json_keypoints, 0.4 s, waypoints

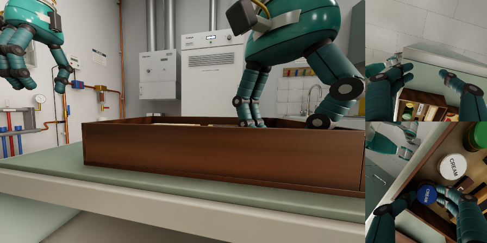R 333 -157 917, -4 -2 -100, 93 37 -5, 36, tips 0 -27 145, 12 26 147, -12 27 147. L 508 226 996, 0 0 -100, 98 -19 0, 51, tips 0 35 146, 12 -33 147, -12 -33 147. Base. Camera 183 -13 945, 99 -14 -9, -14 -99 0
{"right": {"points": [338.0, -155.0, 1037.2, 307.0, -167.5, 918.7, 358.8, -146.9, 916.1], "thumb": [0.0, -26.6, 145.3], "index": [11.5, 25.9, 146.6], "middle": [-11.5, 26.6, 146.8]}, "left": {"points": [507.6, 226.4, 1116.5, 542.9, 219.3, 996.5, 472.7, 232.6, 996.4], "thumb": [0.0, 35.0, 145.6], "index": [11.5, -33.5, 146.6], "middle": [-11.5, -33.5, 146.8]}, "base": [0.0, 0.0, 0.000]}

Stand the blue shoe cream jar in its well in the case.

{"right": {"points": [338.1, -155.0, 1036.2, 303.7, -168.8, 917.9, 362.0, -145.6, 914.9], "thumb": [0.0, -30.7, 145.5], "index": [11.5, 29.8, 146.6], "middle": [-11.5, 30.4, 146.9]}, "left": {"points": [507.6, 226.4, 1116.5, 543.1, 219.3, 996.6, 472.6, 232.6, 996.4], "thumb": [0.0, 35.3, 145.9], "index": [11.5, -33.8, 146.7], "middle": [-11.5, -33.8, 146.9]}, "base": [0.0, 0.1, 0.000]}
